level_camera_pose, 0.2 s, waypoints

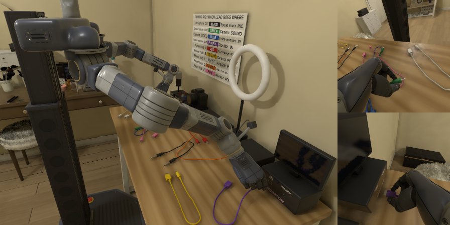R 314 521 531, 48 87 13, 26 0 -97, 4, tips 16 33 123, 16 61 124, 7 45 62, -10 43 56, -22 42 51. L -93 500 1217, -32 94 13, 39 0 92, 0, tips 16 -36 124, 16 -58 125, 6 -45 62, -10 -42 56, -22 -42 51. Base. Camera 567, 0 43 91, 100 0 0
R579630383548587513526500403004t500500500i500500500m500500500r500500500l500500500 L477625554468594513539500592000t500500500i500500500m500500500r500500500l500500500 B500500500

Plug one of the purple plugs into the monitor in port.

R580630383548587513526500403000t505534483i507466481 Lt501478491i504520491l501500501
